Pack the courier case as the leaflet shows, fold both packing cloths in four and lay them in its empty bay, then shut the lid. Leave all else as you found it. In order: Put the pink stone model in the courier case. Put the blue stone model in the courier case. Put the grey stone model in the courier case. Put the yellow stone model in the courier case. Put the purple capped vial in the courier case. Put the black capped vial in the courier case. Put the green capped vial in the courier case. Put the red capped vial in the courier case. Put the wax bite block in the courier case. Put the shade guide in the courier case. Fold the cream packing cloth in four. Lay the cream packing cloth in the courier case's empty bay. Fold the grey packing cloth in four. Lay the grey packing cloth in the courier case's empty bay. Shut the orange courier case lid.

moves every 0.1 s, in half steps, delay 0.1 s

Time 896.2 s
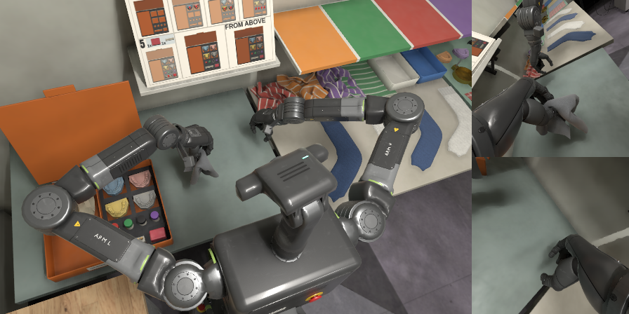C559 R539750424504599490429510570025t514519624i515574625m506544574r490540566l479539559e627674393 L486725384501600502421502439001t516460623i522444624m504445625r487448622l472447609e412677317

L441470456500482500500
L437480456500476500500
L433488457500472500500
L433488459500472500500e486510417
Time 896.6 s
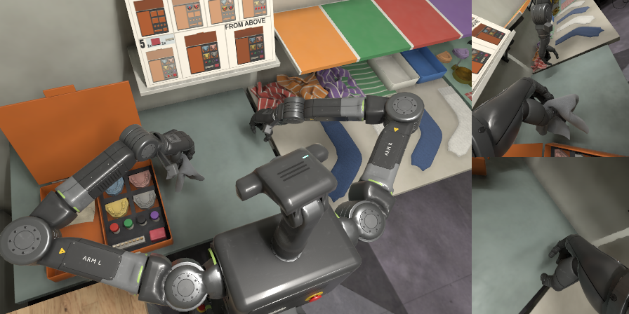C559 R539751424504599490429510570025t514519624i515574625m506544574r490540566l479539559e627674393 L473719375501600503431503427001t516460623i522444624m504444625r487448622l472447609e406678300

L433488459498472500500e489512419
L433486459498472500500e493516419
L433488455500472502500
L435490452500472502500
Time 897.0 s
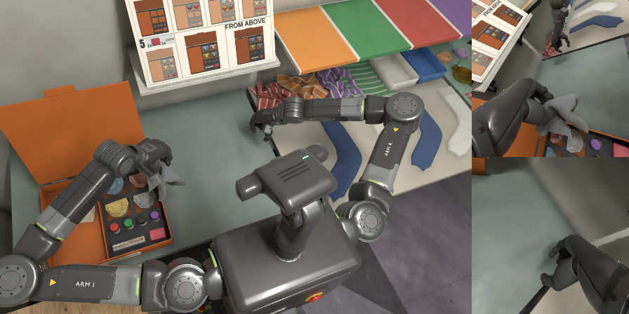C559 R539751424504599490429510570025t514519624i515574625m506544574r490540566l479539559e627674393 L458717367501600503448503414001t515460623i522444624m504444625r487448622l472447609e404681282

L439492452500470500500
L441496450498470500500
L441498450498470500500
L441498450500470502500
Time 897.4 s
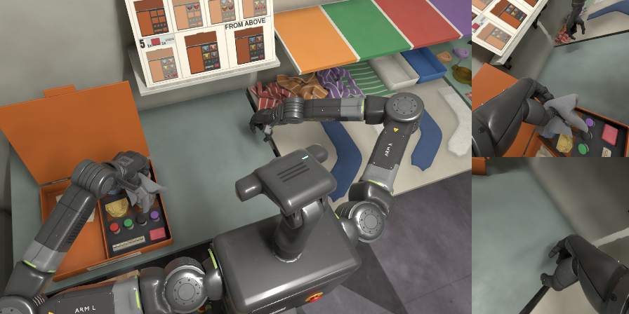C559 R539750424504599490429510570025t514519624i515574625m506544574r490540566l479539559e627674393 L445716356501600503468503405001t515460623i522444624m504444625r487448622l472447609e405688266

L441498450500470502500
L441498450500470500500
L443498450498470500500
L443496452498472500500
